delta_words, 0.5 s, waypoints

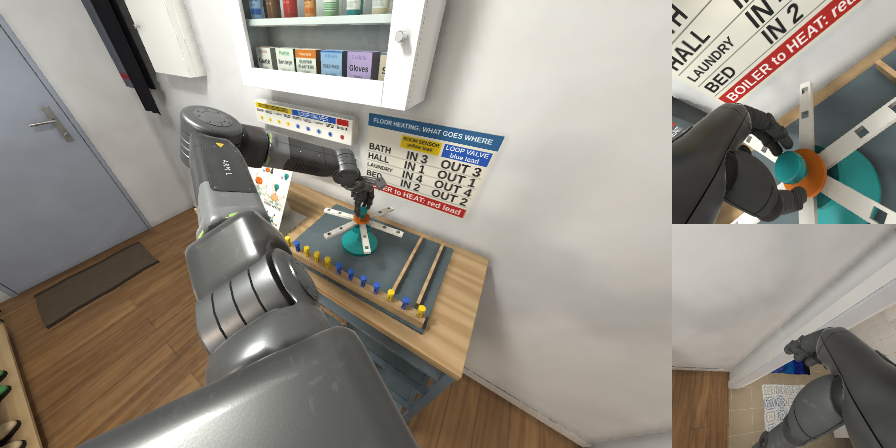R 573 28 -12, -1 100 0, 90 1 43, 96, tips 15 -12 123, 21 106 124, 4 106 125, -13 107 122, -28 104 102. L 90 462 617, 0 100 -1, -56 -1 -83, 42, tips 15 -18 125, 23 -75 125, 6 -75 126, -10 -40 66, -21 -39 60. Base. Head 65 40. Camera 637, 0 65 76, 100 0 0

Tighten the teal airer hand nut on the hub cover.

R left 1 away 1 L away 1 tipaway 1 ccw 63 close 1t500501500i500500500m500500500r500500499l500500500 B500500500
